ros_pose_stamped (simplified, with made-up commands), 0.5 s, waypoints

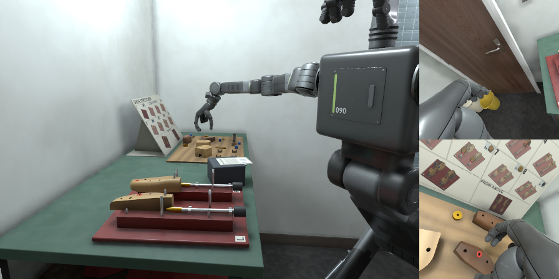R 173 -844 96, -11 14 -98, 68 -71 -18, 56, tips 15 11 124, 24 82 126, 7 82 126, -10 40 66, -22 39 59. L 356 223 445, 0 0 -100, -100 -10 0, 96, tips 15 12 123, 21 -106 124, 4 -106 125, -13 -107 122, -28 -104 102. Base. Camera 707 528 361, -37 -90 -22, -93 38 0
right_pose: {position: {x: 0.1727, y: -0.8443, z: 0.0962}, orientation: {x: -0.924, y: -0.372, z: 0.026, w: 0.089}}
right_gripper: {position: 0.0561}
right_thumb: {thumb_x: 0.0149, thumb_y: 0.0113, thumb_z: 0.1244}
right_index: {index_x: 0.0242, index_y: 0.0824, index_z: 0.1256}
right_middle: {middle_x: 0.0070, middle_y: 0.0824, middle_z: 0.1258}
right_ring: {ring_x: -0.0099, ring_y: 0.0404, ring_z: 0.0657}
right_little: {little_x: -0.0216, little_y: 0.0391, little_z: 0.0590}
left_pose: {position: {x: 0.3557, y: 0.2226, z: 0.4448}, orientation: {x: 0.741, y: -0.671, z: 0.001, w: 0.001}}
left_gripper: {position: 0.0960}
left_thumb: {thumb_x: 0.0151, thumb_y: 0.0120, thumb_z: 0.1231}
left_index: {index_x: 0.0211, index_y: -0.1057, index_z: 0.1242}
left_middle: {middle_x: 0.0040, middle_y: -0.1062, middle_z: 0.1253}
left_ring: {ring_x: -0.0125, ring_y: -0.1069, ring_z: 0.1215}
left_little: {little_x: -0.0281, little_y: -0.1044, little_z: 0.1022}
base: {forward: 0.0000, left: 0.0000, turn_left: 0.000}

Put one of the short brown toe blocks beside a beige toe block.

right_pose: {position: {x: 0.1673, y: -0.8579, z: 0.0740}, orientation: {x: -0.930, y: -0.357, z: 0.030, w: 0.083}}
right_gripper: {position: 0.0565}
right_thumb: {thumb_x: 0.0149, thumb_y: 0.0114, thumb_z: 0.1244}
right_index: {index_x: 0.0242, index_y: 0.0828, index_z: 0.1256}
right_ring: {ring_x: -0.0100, ring_y: 0.0406, ring_z: 0.0654}
right_little: {little_x: -0.0214, little_y: 0.0391, little_z: 0.0591}
left_pose: {position: {x: 0.3559, y: 0.2227, z: 0.4448}, orientation: {x: 0.737, y: -0.676, z: 0.002, w: 0.002}}
base: {forward: -0.0003, left: -0.0002, turn_left: 0.000}
